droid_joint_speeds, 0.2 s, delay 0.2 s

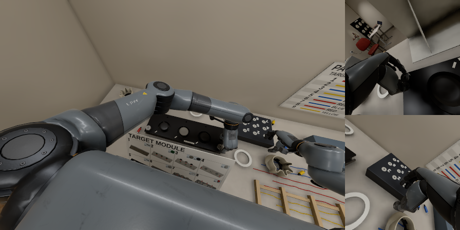R joints 38 104 -90 118 -2 -17 102, 451 -399 106, 0 1 -100, 100 2 0, 52, tips 17 12 124, 27 81 124, 6 81 125, -13 40 67. L joints 72 1 -85 64 112 -72 -93, 381 -177 62, 0 -1 -100, 94 35 -1, 14, tips 16 -25 123, 25 -67 125, 6 -44 65, -14 -43 58. Torso joints 743. Base. Head 17 57. Camera 117 20 685, 52 16 -84, 29 -96 0

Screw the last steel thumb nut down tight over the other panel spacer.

[0.01, 0.00, 0.00, 0.01, 0.01, -0.01, -0.01, 0.46, 0.000, 0.000, 0.000, 0.000, 0.000, 0.000, 0.000, 0.000, 0.000, 0.000, 0.000, 0.000, 0.06, -0.41, 0.03, -0.57, -0.09, -0.55, -0.75, 1.00, -0.003, -0.006, 0.000, -0.002, 0.007, -0.003, 0.000, 0.003, 0.005, 0.000, 0.000, 0.012, 0.000, 0.000, 0.000, 0.00, 0.00, 0.00]
